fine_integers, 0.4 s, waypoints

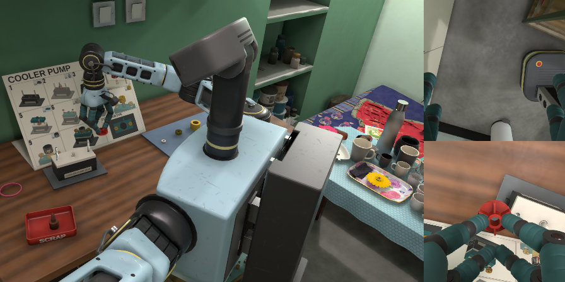R 556 -234 151, -1 -1 -100, 12 99 -1, 11, tips 19 -13 131, 19 14 132, -19 7 131, -19 -5 131. L 338 472 221, 0 0 -100, 0 -100 0, 112, tips 19 66 131, 19 -66 131, -19 -66 131, -19 66 131. Base. Camera -160 576 811, 32 -78 -55, -89 -44 11
55573,-23352,15099,-1818,-31257,151,1118,1854,-1300,13142,1857,1438,13222,-1857,651,13059,-1857,-529,13087,33775,47154,22059,31408,-16,-25,11170,1858,6611,13104,1857,-6615,13101,-1857,-6615,13101,-1857,6615,13101,0,0,0

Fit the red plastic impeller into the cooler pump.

60208,-16071,13872,-1612,-31393,135,0,1854,-458,12854,1857,-25,12641,-1857,-103,12717,-1857,375,12669,33747,47213,22048,31390,-14,-21,11170,1858,6612,13103,1857,-6616,13100,-1857,-6616,13100,-1857,6616,13100,6,3,4
